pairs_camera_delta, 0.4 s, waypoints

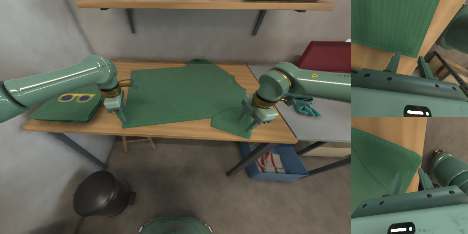R 291 29 495, 0 64 77, 19 75 -63, 46. L -230 -11 525, 0 64 77, 20 75 -63, 46. Base. Head 0 50. Camera 456, 0 -64 -77

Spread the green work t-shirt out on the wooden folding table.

R: position x=+8 y=+3 z=+5 rotation rx=-0.2 ry=+1.7 rz=+2.2 | L: position x=+3 y=+3 z=+8 rotation rx=+0.0 ry=+2.4 rz=+2.1
